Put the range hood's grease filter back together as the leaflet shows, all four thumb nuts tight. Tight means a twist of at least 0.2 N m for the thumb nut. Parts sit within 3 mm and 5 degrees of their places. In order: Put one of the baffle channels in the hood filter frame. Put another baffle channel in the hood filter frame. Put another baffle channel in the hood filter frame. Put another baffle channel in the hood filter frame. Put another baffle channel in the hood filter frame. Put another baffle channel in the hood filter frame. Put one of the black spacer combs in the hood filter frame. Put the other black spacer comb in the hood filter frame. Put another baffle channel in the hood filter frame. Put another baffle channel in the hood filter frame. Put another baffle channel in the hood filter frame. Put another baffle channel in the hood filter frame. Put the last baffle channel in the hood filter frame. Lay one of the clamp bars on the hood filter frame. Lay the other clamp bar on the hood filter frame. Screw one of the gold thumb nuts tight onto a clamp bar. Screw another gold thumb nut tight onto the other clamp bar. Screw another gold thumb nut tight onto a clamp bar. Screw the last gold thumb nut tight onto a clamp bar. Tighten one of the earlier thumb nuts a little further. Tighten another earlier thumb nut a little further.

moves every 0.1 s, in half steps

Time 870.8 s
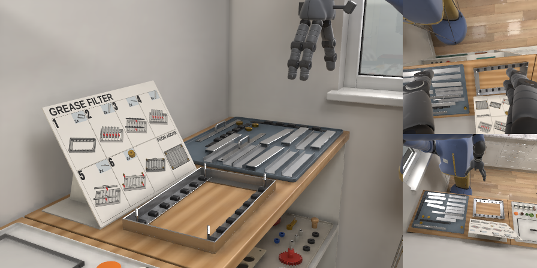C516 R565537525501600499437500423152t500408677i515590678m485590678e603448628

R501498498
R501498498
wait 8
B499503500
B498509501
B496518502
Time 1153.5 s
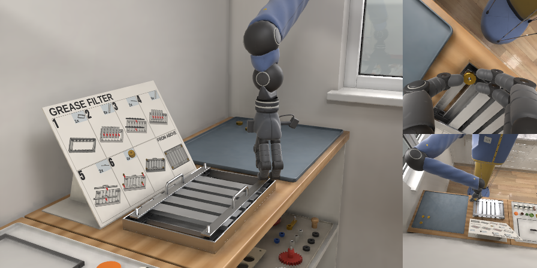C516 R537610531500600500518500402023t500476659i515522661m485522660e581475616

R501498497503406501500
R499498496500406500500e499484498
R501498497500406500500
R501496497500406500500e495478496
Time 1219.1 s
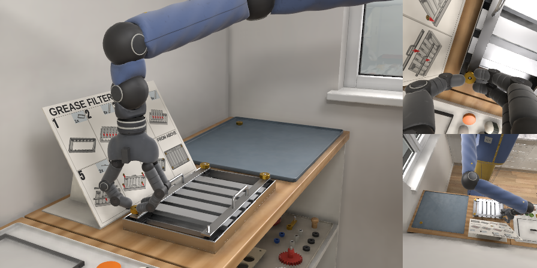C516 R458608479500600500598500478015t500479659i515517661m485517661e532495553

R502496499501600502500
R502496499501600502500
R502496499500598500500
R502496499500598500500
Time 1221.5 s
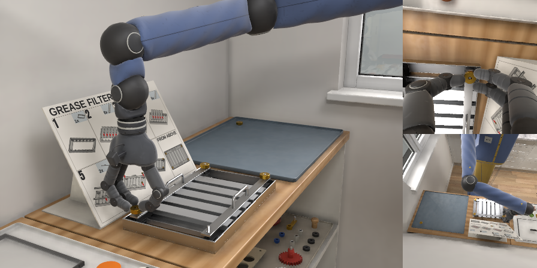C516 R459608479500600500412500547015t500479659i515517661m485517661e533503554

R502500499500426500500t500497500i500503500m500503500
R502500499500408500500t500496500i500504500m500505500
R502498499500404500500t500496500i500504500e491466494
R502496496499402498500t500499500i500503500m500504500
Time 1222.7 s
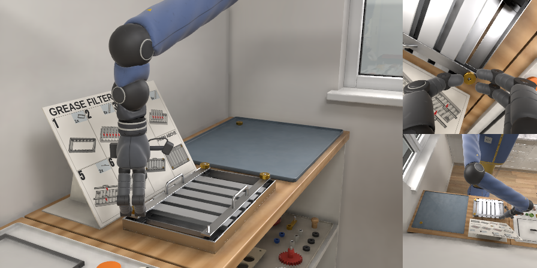C516 R458609479500600500507500400023t500476659i515522660m485522660e529477549

R503498501500408500500e496476488
R502498499500402500500
R502498499500398500500
R503498498502398499500e493456469
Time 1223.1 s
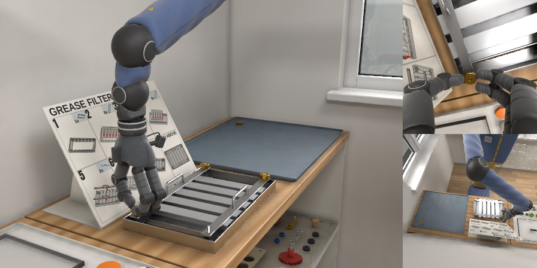C516 R458609479500600500565500424023t500477659i515522660m485522660e528469545

R502496499500398500500
R501498497500398500500
R502498499500398500500e494454460
R502498499500398500500
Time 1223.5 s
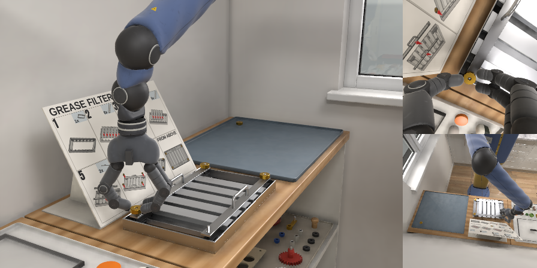C516 R458609479500600500600500502023t500477659i515522660m485522660e527458538

R502496499500398500500
R503496501500398500500
R503498498499398498500e497460451
R502498499499400498500t500500499
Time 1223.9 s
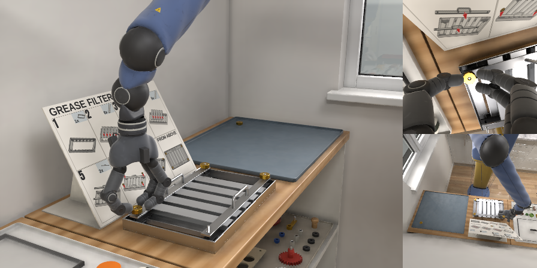C516 R458609479500600500568500573023t500476659i515522660m485522660e526448527

R502496499500406500500
R503496501500412500500e499490481
R503498501500418500500e499508506
R500498500498420501500e498512511
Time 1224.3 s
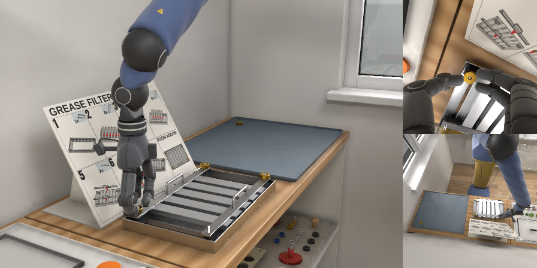C516 R459609479500600501507499600023t500477658i515522660m485522660e526444522

R502498499500418500500e499508506
R503498501500418500500e499504498
R503498498500418500500e499506503
R502496499500418500500e499508506
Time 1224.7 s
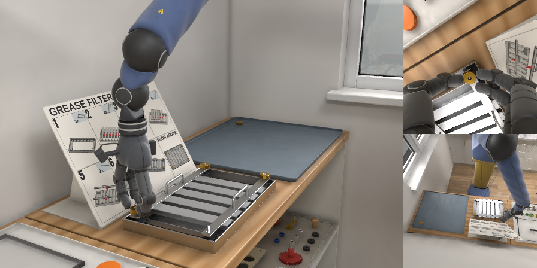C516 R459609479500600500446500584023t500477658i515522660m485522660e526444523

R502498499500418500500e497508499
R500498500500422500500e498510504
R502496499500450500500e498512508
hold
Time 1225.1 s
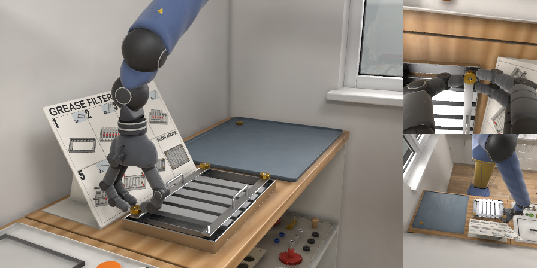C516 R458609479500600500411500546023t500477658i515522660m485522660e526444523

hold
R502498499
Rt500503500i500497500m500497500
Rt500505500i500495500m500495500
hold
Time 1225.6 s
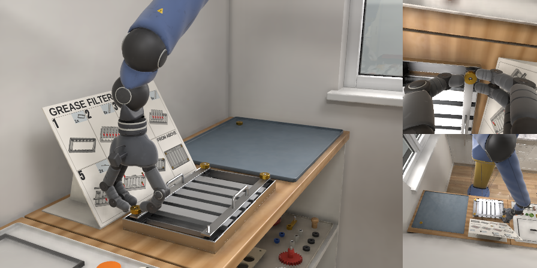C516 R458609479500600500411500545018t500479658i515520660m485520660e526444524

Rt500500501i500495500m500495500
Rt500498500i500499500m500499500
Rt500501499i500498499m500498499
Rt500505498i500497498m500497498
Rt500507497i500495497m500495497
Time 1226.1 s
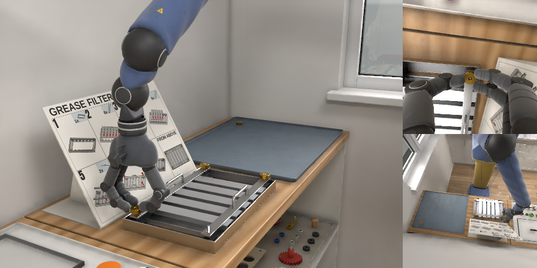C516 R458609479500600500411500545016t500479658i515518660m485517660e526444524

R502498499500504500500
R502498499500538500500t500507497i500493497m500494497e498542543
R502498499500576500500
R502498499500596500500
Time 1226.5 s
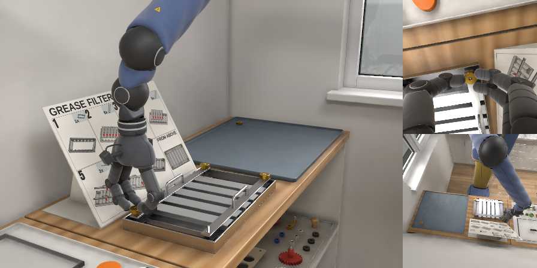C516 R458609479500600500434500575015t500480658i515518660m485517660e526450531

R502498499500602500500
R501498497500604500500
R501498497501604502500
R501498497501602502500
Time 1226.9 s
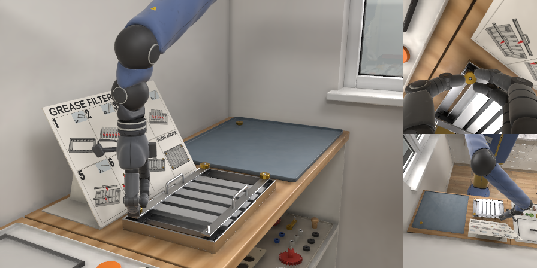C516 R458609479500600500507500600015t500480658i515518661m485517660e527461540

R502498499500602500500
R500498500500604500500
R500496500500602500500
R502496499500596500500
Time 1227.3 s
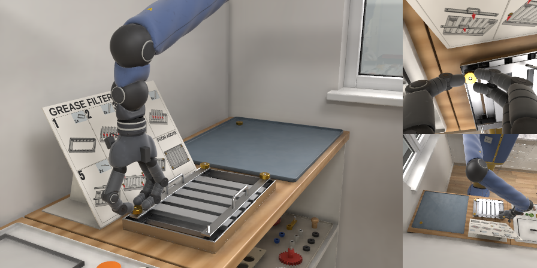C516 R458609479500600500575500566015t500480659i515518661m485517660e528472547

R502498499500588500500e504538512
R502498499500588500500
R500496500500594500500e501538509
R500496500500600500500
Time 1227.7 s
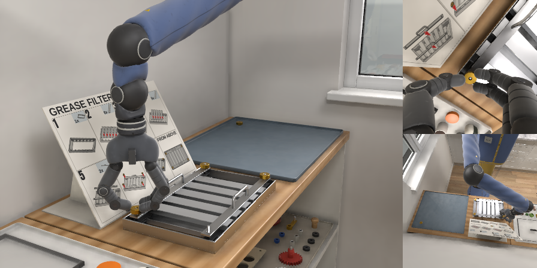C516 R458609479500600500600500502015t500480659i515518661m485517660e529480550

R500496500500600500500
R502496499500598500500
R502496499501596502500
R502496499501598502500
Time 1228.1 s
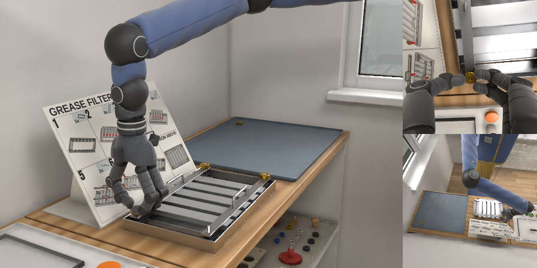C516 R458609479500600500574500432015t500480659i515518661m485517660e531490552

R502496499500598500500e503534501
R502496499500598500500
R502496499500598500500
R502496499500598500500
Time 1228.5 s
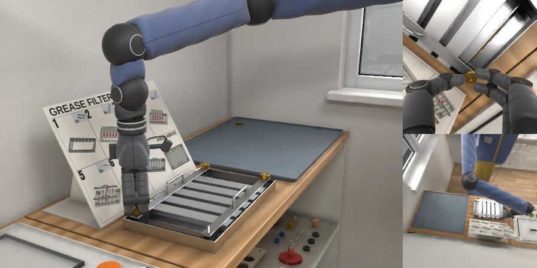C516 R458609479500600500507500400015t500480659i515518661m485517660e532498554

R501496497500598500500
R501496497500598500500
R501496497499596503500
R501496497501594502500e503516498
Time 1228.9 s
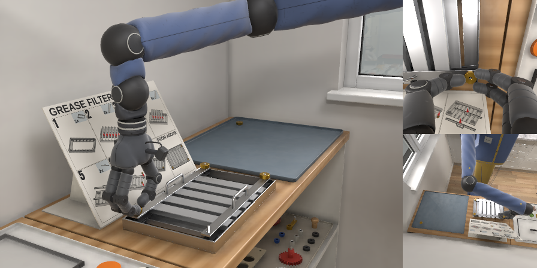C516 R459609479500600500445500416015t500480659i515518661m485517660e534505554

R499496498500594500500e498504494
R499496498500594500500e501502497
R501496497500594500500e502504499
R501496497500594500500e499498498
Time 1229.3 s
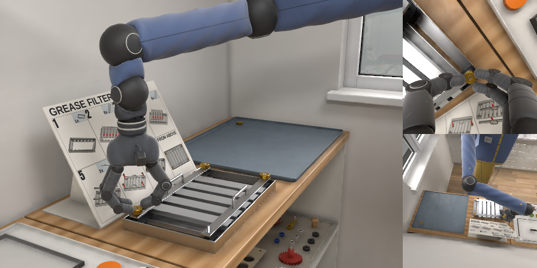C516 R459609479501600500402501482015t500480659i515517661m485517660e534506553

R501496497499594503500e501502502
R501496497499592503500e500502500
R499496498500586500500e501502497
R499496498500554500500
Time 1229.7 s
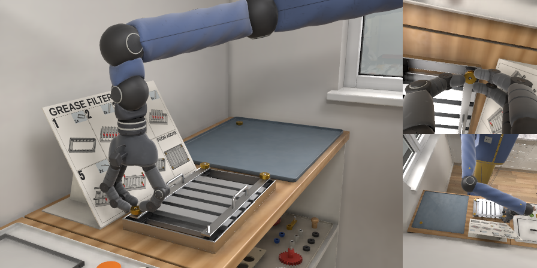C516 R459609479501600500411500546015t500479659i515517661m485517660e534506554

hold
hold
hold
R499498498t500504498i500497498m500498499e496486498
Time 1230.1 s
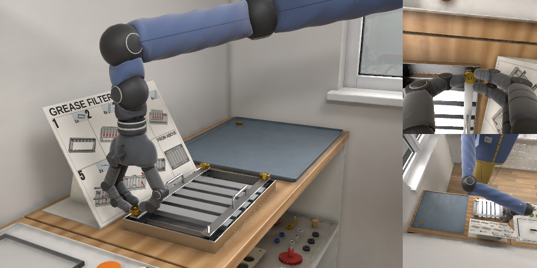C516 R459609479500600500413500549015t500479659i515517661m485517660e534507554

R499500498501492502500t500501500i500500501m500501500e493478497
R499500498501460502500t500498500i500502500m500502500e493476497
R499500498500424500500t500497500i500504500m500504500
R499500498500404500500t500496500i500504500m500504500
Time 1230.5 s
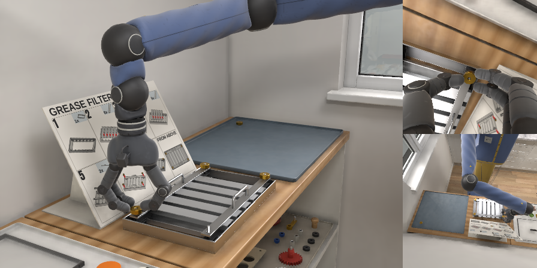C516 R458609479500600500401500512020t500477659i515519661m485519660e533501554

R502500499500398500500i500503500e493468497
R503498498502400499500
R503496498500400500500i500502500m500501500
R503498498499400498500t500501500i500501499e494464495
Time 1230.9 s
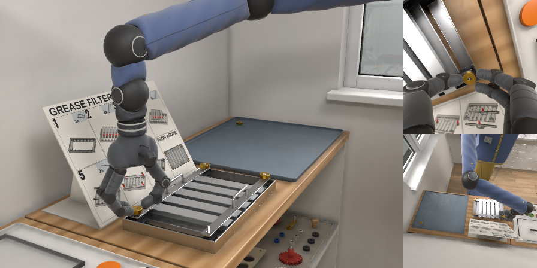C516 R458609479500600500420500440024t500475659i515522661m485521660e531494553

R502498499499400498500t500502500
R501498497500400500500
R502498499500402500500e491462487
R502496499500402500500
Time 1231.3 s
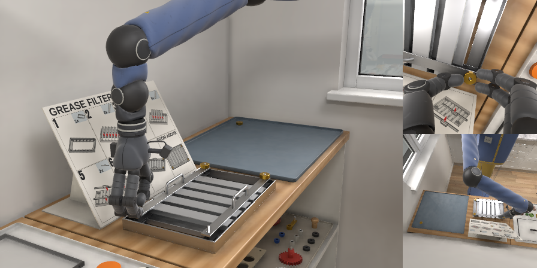C516 R458609479500600500484500401023t500477659i515522660m485521660e530485551

R502496499500402500500
R502498499500400500500e491458484
R502498499500400500500
R502496499500398500500
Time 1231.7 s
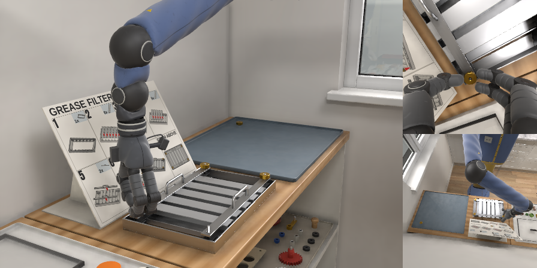C516 R458609479500600500557500418022t500477659i515522660m485521660e528475548

R503498498500396500500e492456471
R501498497500396500500
R501496497500396500500
R502498499500398500500e494454463
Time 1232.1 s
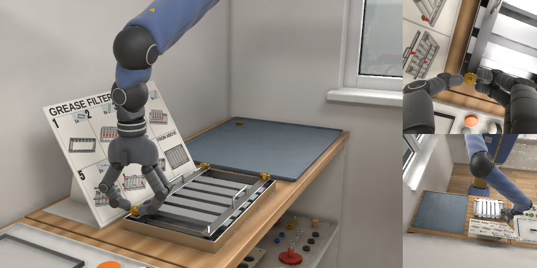C516 R458609479500600500599500484023t500477659i515522660m485521660e527464542

R503498501500396500500
R502496499500394500500
R502496499500394500500
R502498499500392500500e497454451
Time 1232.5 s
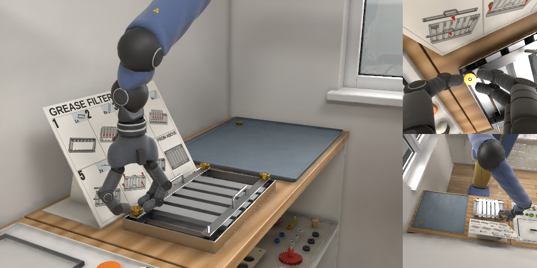C516 R458609479500600500579500561023t500477659i515522660m485521660e526453532

R502498499499396498500
R502496499499406498500
R503496501500414500500e500480471
R503496501498416501500e498500494
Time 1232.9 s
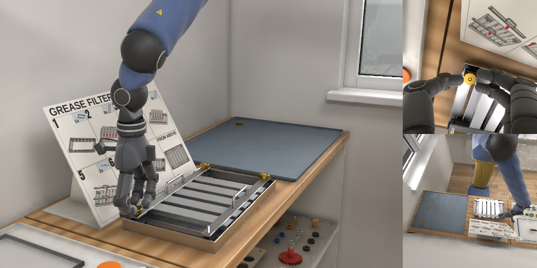C516 R458609479500600501527499596023t500477659i515522660m485521660e526444522

R503498501500416500500e498506501
R503500501500416500500e498508501
R502498499500418500500e499510506
R503498498500418500500e498506497
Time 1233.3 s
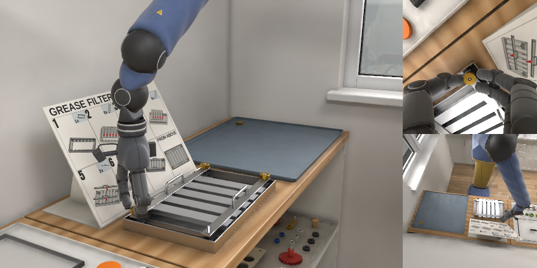C516 R458609479500600500464500593023t500477659i515522660m485521660e526445523

R502498499500416500500e499504498
R502496499500416500500e499508506
R502498499500422500500e499504498
R503498501500454500500
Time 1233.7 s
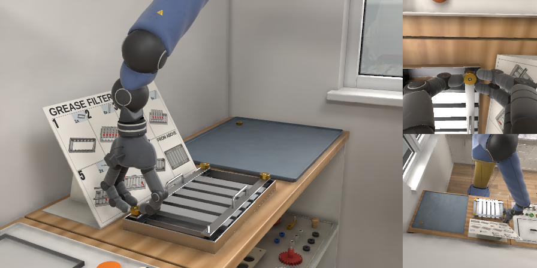C516 R458609479500600500414500551023t500477659i515522660m485521660e526444522

R502498499500484500500
hold
hold
Ri500496500m500496500
Ri500495500m500495500
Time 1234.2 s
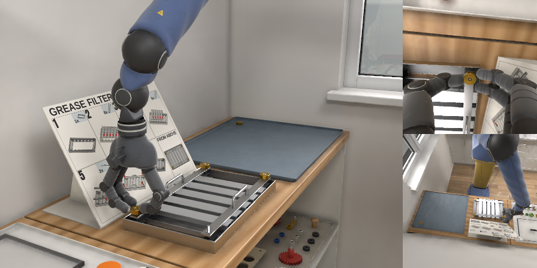C516 R458609479500600500412500548022t500477659i515522660m485521660e526444521

Ri500495500m500495500
Ri500495500m500495500
Ri500495500m500495500
Ri500495500m500500499
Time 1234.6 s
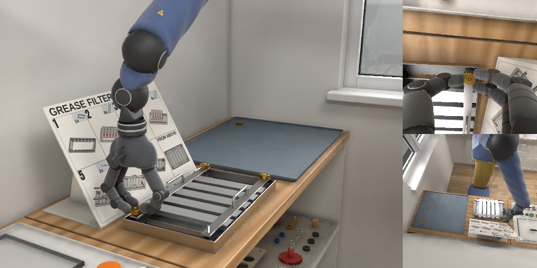C516 R458609479500600500412500548017t500476659i515516661m485516661e526443521

Rt500503499i500498499m500498499
Rt500506497i500497497m500496497
R503498498500508500500t500509496i500495496m500494497e498516511
R503498498500544500500t500507496e498546550
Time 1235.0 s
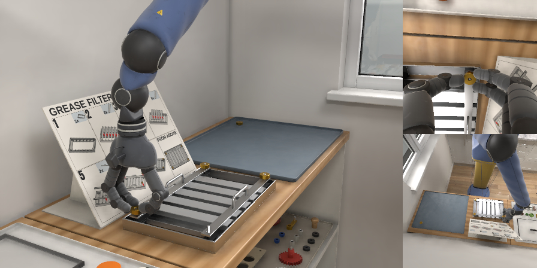C516 R458609479500600500414500550016t500478658i515516661m485516660e526444522

R502498499500584500500t500508497i500493496m500492497
R502498499500604500500t500507497
R502498499500608500500i500492496
R502498499500612500500m500492496
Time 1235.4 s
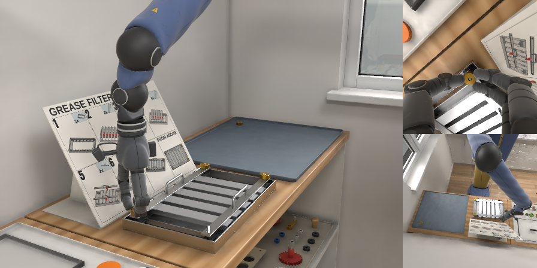C516 R458609479500600500468500595015t500478658i515516661m485516661e526455535

R502498499501610502500
R502498499501608502500
R502498499500604500500
R502498499500604500500
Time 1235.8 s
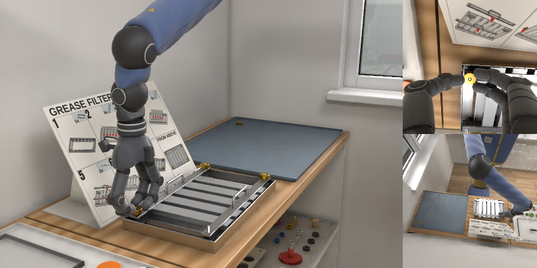C516 R458609479500600500556500583015t500478658i515516661m485516661e527467544

R502496499501604502500
R502496499501598502500
R502498499500588500500e502540513
R501498497500586500500
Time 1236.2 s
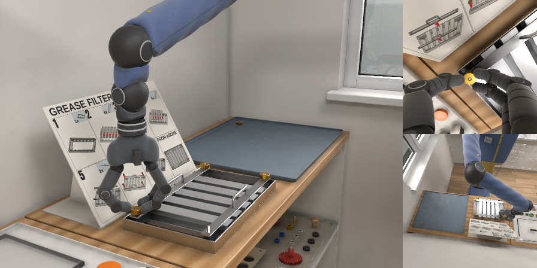C516 R458609479500600500595500532015t500478658i515516661m485516661e529477549

R501496497500592500500e502532506
R502496499500596500500
R502496499500598500500
R502496499500600500500
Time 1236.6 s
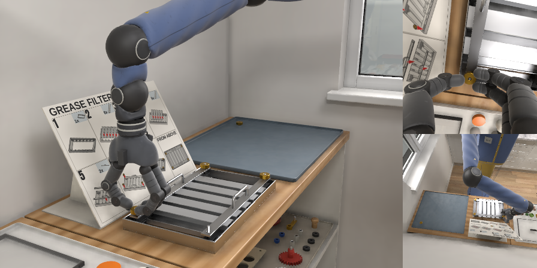C516 R458609479500600500592500461015t500478658i515516661m485516661e530485551

R502496499501600502500
R501496497501598502500e504536502
R499496498500598500500
R499496498498600501500
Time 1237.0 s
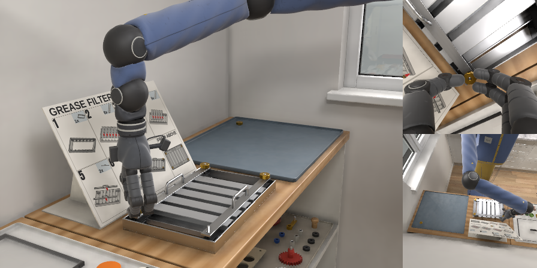C516 R458609479500600500531500405015t500478658i515516661m485516661e531494553

R500496500500598500500
R500496500500600500500
R501496497501598502500
R499496498501596502500
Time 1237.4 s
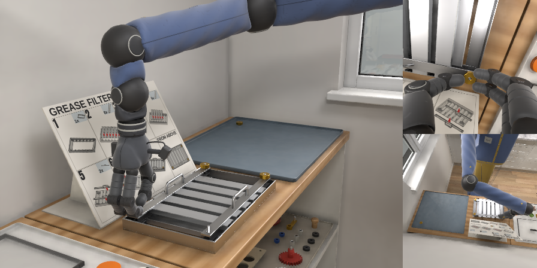C516 R458609479500600500457500410015t500478659i515516661m485516661e533502554

R499496498500596500500e505524497
R499496498500596500500
R499496498500596500500e503514498
R501496497501594502500e502504499
